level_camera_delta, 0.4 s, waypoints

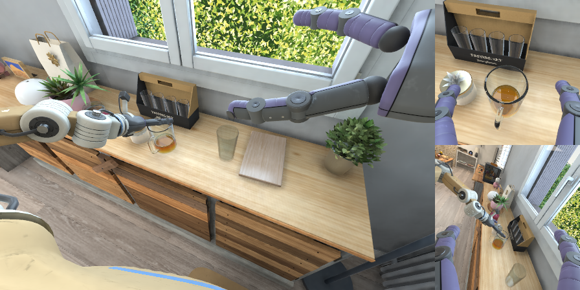R 64 78 200, -75 20 62, 54 -34 77, 126, tips 0 -74 146, 0 74 147. L -236 400 496, 18 54 82, 98 -7 -17, 126, tips 0 75 146, 0 -74 147. Camera 591, 0 73 69, 100 0 0

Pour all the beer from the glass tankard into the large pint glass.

R500500500500500500500 L508542472494487509500t500500500i500500500
